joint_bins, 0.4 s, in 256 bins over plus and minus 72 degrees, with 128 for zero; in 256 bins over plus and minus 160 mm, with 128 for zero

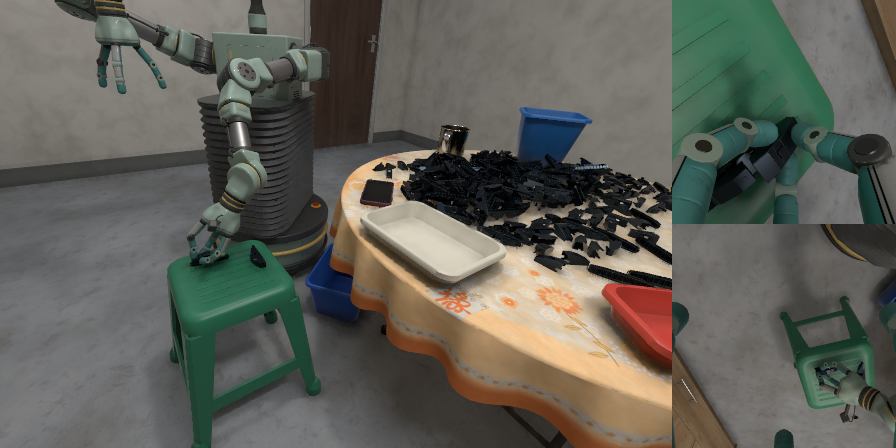R joints 117 36 -97 100 -106 117 115, 470 -171 799, 0 0 -100, 0 100 0, 142, tips 0 -82 147, 71 41 147, -71 41 147. L joints 87 -22 142 67 101 58 -136, 651 86 426, 39 -43 -81, 53 -61 58, 15, tips 0 15 147, 14 -6 146, -15 -6 146. Torso joints 39. Camera 1227 538 900, -86 -15 -48, -21 98 5

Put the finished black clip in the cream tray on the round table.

128 128 128 128 128 128 128 255 128 128 128 128 128 128 128 128 128 132 126 128 132 127 130 127 1 128 128 128 128 127 128 129 126 128 128
